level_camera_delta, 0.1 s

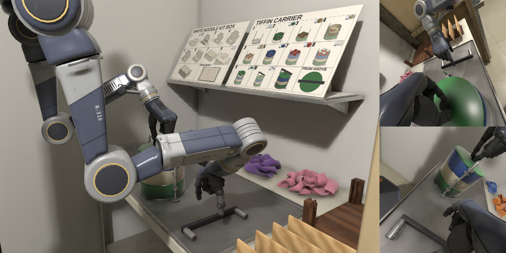R 54 376 686, 0 100 0, -55 0 83, 54, tips 15 -1 125, 15 95 126, 6 43 74, -10 40 66, -22 39 60. L -91 265 876, -2 100 3, -82 -3 57, 9, tips 16 -30 124, 16 -63 126, 7 -45 62, -10 -43 56, -22 -42 51. Base. Camera 1240, 0 23 97, 100 0 0

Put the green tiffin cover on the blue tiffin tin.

R500500500500500500501t500500500i500500500m500500500r500500499l500500500 L500500500500500500498t500501500i500501500m500500500r500500500l501500500 B500500500
